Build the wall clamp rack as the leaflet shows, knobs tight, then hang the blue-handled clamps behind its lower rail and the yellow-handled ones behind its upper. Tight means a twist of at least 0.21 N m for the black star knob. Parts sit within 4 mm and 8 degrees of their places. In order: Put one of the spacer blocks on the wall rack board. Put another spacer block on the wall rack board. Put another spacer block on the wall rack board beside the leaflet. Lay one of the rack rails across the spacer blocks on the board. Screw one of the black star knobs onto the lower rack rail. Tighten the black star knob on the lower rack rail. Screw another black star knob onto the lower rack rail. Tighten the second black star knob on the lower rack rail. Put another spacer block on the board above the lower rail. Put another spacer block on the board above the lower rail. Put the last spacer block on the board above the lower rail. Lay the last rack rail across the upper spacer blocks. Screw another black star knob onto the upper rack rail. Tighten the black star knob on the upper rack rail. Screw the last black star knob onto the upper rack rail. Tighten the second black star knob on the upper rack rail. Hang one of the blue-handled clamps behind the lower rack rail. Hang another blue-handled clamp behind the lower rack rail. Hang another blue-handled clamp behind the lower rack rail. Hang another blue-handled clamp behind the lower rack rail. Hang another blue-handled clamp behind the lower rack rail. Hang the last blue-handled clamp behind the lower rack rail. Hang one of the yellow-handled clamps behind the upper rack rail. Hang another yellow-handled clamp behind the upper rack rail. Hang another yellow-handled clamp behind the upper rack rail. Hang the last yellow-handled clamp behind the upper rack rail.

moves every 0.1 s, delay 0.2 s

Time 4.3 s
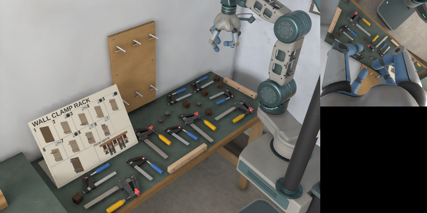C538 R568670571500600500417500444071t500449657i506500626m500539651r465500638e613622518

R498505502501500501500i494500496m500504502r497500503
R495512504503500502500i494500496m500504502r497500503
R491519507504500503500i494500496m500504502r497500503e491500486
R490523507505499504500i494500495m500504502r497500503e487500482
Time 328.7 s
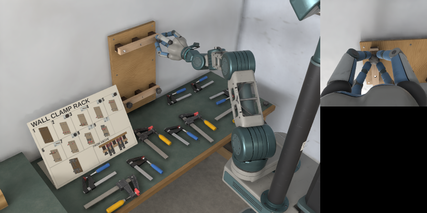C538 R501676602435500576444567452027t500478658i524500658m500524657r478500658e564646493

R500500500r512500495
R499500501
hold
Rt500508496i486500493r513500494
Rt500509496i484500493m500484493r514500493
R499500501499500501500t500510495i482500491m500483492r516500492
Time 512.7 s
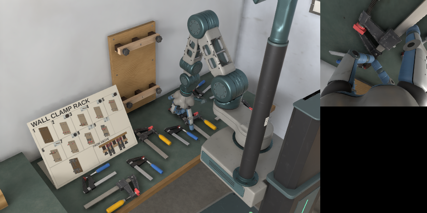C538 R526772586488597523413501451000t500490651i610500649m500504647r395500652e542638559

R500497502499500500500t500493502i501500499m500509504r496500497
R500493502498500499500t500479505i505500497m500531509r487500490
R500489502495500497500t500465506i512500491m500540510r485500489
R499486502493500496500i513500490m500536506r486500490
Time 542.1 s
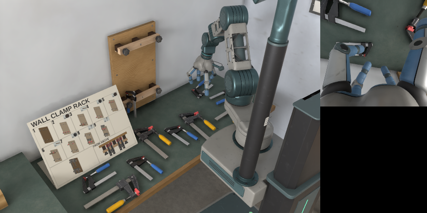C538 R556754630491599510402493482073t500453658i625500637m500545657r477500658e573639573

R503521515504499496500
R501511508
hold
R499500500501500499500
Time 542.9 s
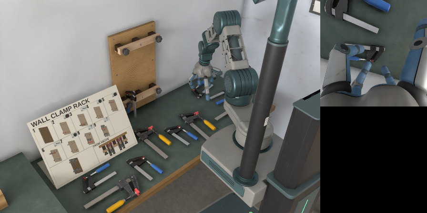C538 R557763636498599515402501480073t500453658i625500637m500545657r477500658e570645579

R500503500500500501500r398500480
R500505500t500501500m500499500r410500476
R501506499t500505499i498500502m500493499r455500477
R501506499t500502500i500500501m500497500r485500488
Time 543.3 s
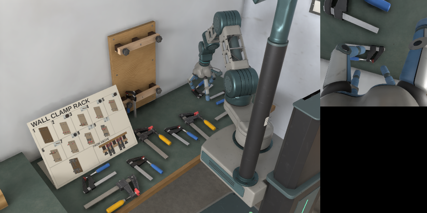C538 R557764636497599515402500480066t500457658i624500638m500542657r391500650e570646580

R501506499t500506498i497500503m500492498r498500499
R501506500t500499501i501500499m500502501r497500497
R500506500i501500499
R500505500t500498501r498500498
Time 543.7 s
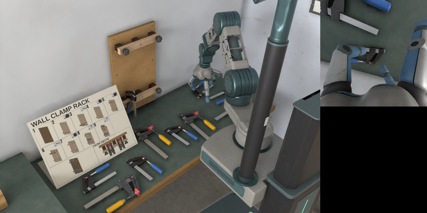C538 R558767636497599515402500480057t500461657i623500639m500537656r378500640e570647581

R500505500
R500506500m500501500
R500506500
R500505500
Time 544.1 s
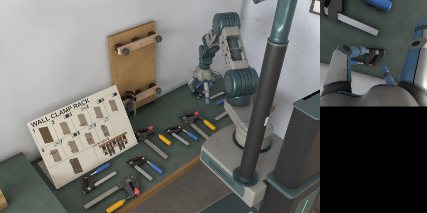C538 R558770636497599515402500480063t500459658i624500638m500541658r376500638e570648582

R500506500
R500506500
R500506500
R500505500
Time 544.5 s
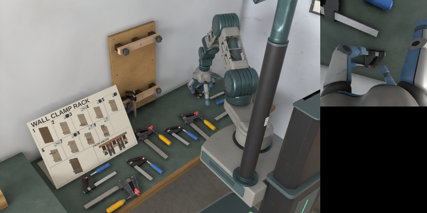C538 R558772636497599515402500480063t500459658i624500638m500541658r376500638e569650583

R500506500
R500505500
R500504500
R500502500
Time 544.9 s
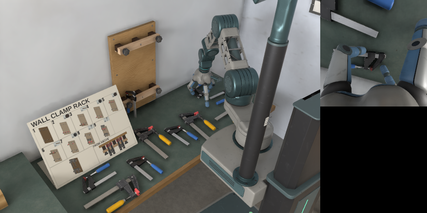C538 R558774636497599515402500480063t500459658i624500638m500541658r376500638e569652584

R500502500
hold
R500502500
hold
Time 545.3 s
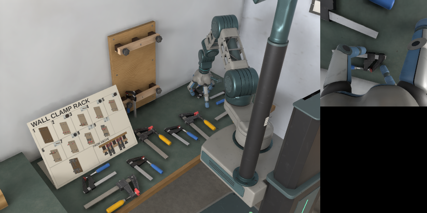C538 R558775636497599515402500480063t500459658i624500638m500541658r376500638e569652585

R500501500
R500501500
hold
R500501500
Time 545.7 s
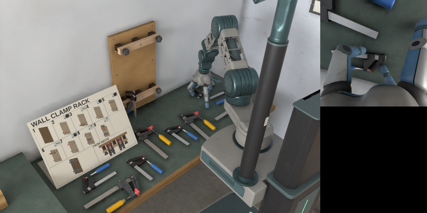C538 R558776636497599515402500480063t500459658i624500638m500541658r376500638e569653585

R500501500
R500500500
Rt500499500
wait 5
R500499500
hold
hold
hold
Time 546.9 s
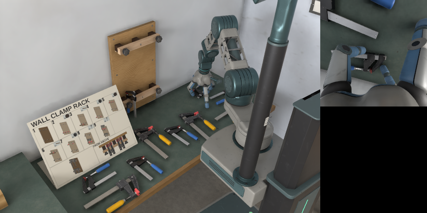C538 R558776636497599515402500480064t500458657i624500638m500541658r376500638e569653585

Rt500505500m500495500
hold
Rt500505500m500495500
Rt500505500m500500499
R500500500t500505500m500501500
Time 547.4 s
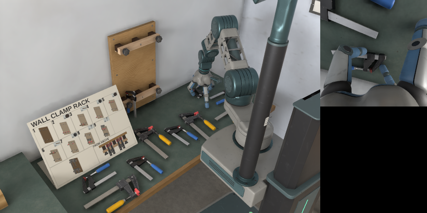C538 R558776636497599515402500480056t500463657i624500638m500538658r376500638e569653585

Rt500503499m500493498r501500501
Rt500510496i495500504m500478493r505500505
Rt500518492i493500506m500467486r507500506
Rt500521491m500465484r507500506
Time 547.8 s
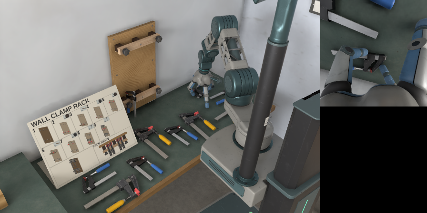C538 R557776636497599515402500480051t500466657i622500640m500536657r378500640e569653585

Rt500521491i493500505r507500505
Ri493500505r507500505
Ri493500505r507500505
Ri493500505r507500505
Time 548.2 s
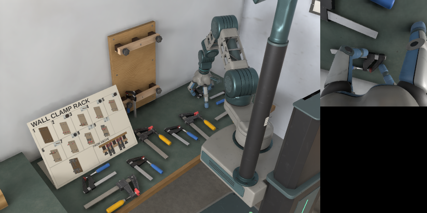C538 R558776636497599515402500480050t500467656i616500644m500535657r387500647e569653585

Ri493500505r507500505
Ri493500505r507500504
Ri493500505r506500503
hold
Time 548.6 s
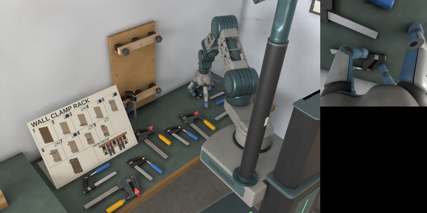C538 R558776636497599514402500480050t500467656i614500646m500535657r394500652e569653585

Ri493500505r505500502
Rr506500503
R500500501
R500498500
R499495500
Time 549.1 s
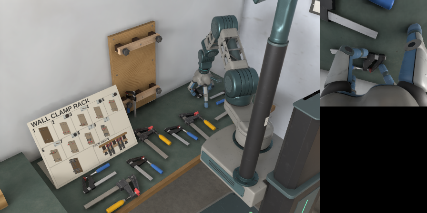C538 R558776636497599514402500480050t500467656i613500647m500535657r402500655e569653585

R499491499i493500505
R498487498i493500504
R498483496
R497481494i500500499
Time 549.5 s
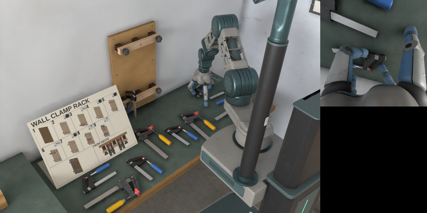C538 R557771635497599515402500480050t500467656i604500653m500535657r403500656e569650583

R496481493i498500501
R496486493i496500502
hold
R499498499
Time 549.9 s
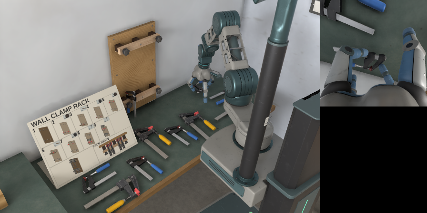C538 R556765633497599515402500480049t500467656i602500654m500535657r403500656e569645578

Ri497500501
hold
Rt500518493i510500494r499500499
Ri513500493r513500505
Ri513500493
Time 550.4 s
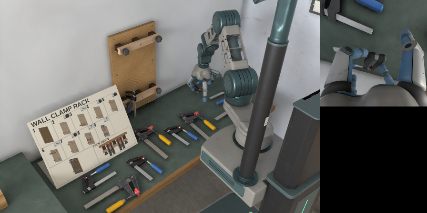C538 R555765632497599515402500480049t500467656i600500655m500535657r403500656e569644578

Rt500519493i512500492r514500505
Rr514500504
Rr514500503
Ri505500495r514500503
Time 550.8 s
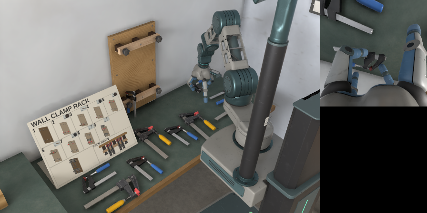C538 R555765633497599515402500480049t500466657i616500645m500534657r420500662e569644578

Ri505500495r514500502
Ri506500494r514500502
hold
hold
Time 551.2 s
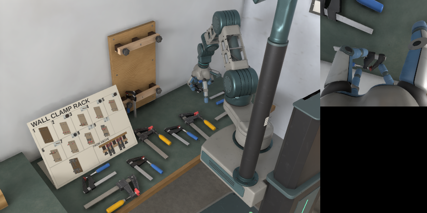C538 R555765633497599515402500480049t500466657i621500640m500534657r435500665e569644578

Ri503500498r498500499
Rr514500500
hold
Rr514500500
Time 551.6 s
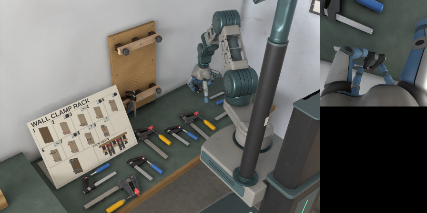C538 R555765633497599515402500480049t500466657i625500637m500534657r440500665e569644578

Rr514500499
Rr514500498
Rr514500498
Rr514500497
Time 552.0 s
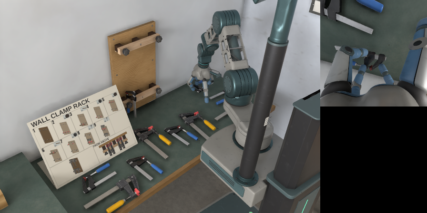C538 R555765633497599515402500480049t500466657i626500636m500534657r458500665e569644578

hold
hold
Rr486500502
Rr486500502
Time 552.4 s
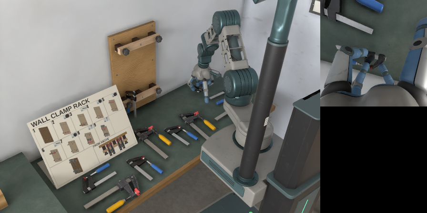C538 R555765633497599515402500480049t500466657i626500636m500534657r470500662e569644578

Rr486500502
R500501500r488500501
Rr494500499
R500500500r495500498
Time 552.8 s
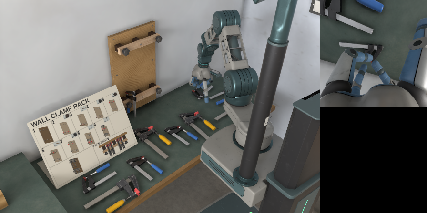C538 R555765633497599515402500480000t500485650i626500636m500503642r453500665e569644578

Rr495500498
Rr495500498
Rr495500498
Rr495500498
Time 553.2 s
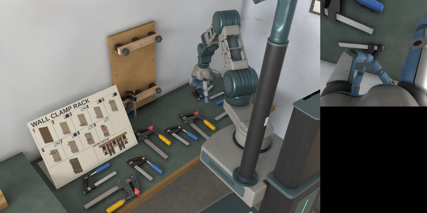C538 R555765633497599515402500480000t500485650i626500636m500502642r448500662e569644578

Rr494500498
Rr492500498
Rt500481508i499500502m500528515r464500496
R501502500497500500500t500473508m500539516r440500483
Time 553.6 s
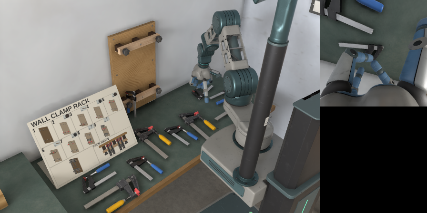C538 R555765633497599515402500480000t500485650i626500636m500502642r440500660e569644578

R503504501494499499500
R504505502493499499500r470500486
R503505501495499499500m500508501r486500490
R503505500r491500492
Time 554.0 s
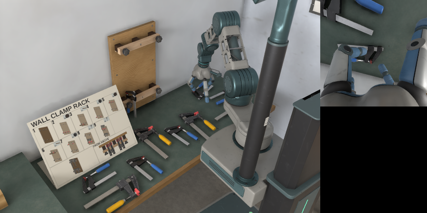C538 R556766633497600508402499479060t500459658i624500638m500538657r385500646e569647581

R503505500499500500500
R503505501
R502505501r498500498
R500505500
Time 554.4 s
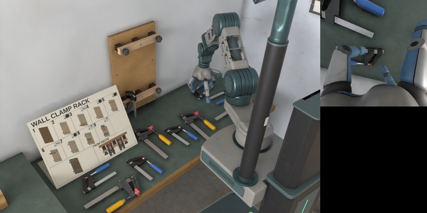C538 R558768633498600506402499478064t500458658i624500638m500541657r377500639e570649582

R500505500
R500506500
R500506500
R500506500
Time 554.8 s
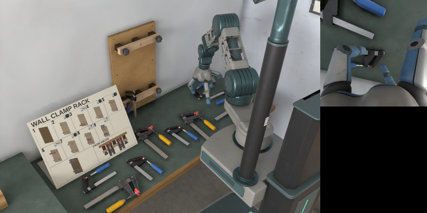C538 R558771633498600506402499478064t500458658i624500638m500541657r376500638e570650583

R500506500
R500506500
R500505500
R500504500
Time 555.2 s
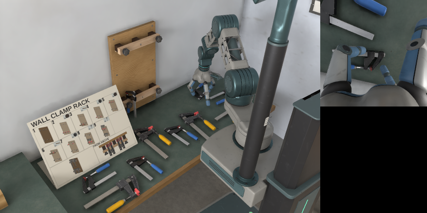C538 R558773633498600506402499478064t500458658i624500638m500541657r376500638e569652585

R500504500
hold
R500502500
hold
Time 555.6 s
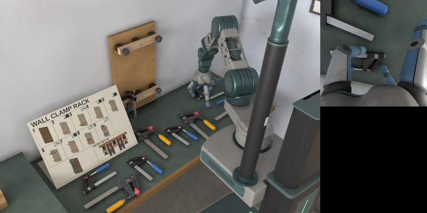C538 R558775633498600506402499478064t500458658i624500638m500541657r376500638e569653585

R500502500
hold
R500501500
R500501500
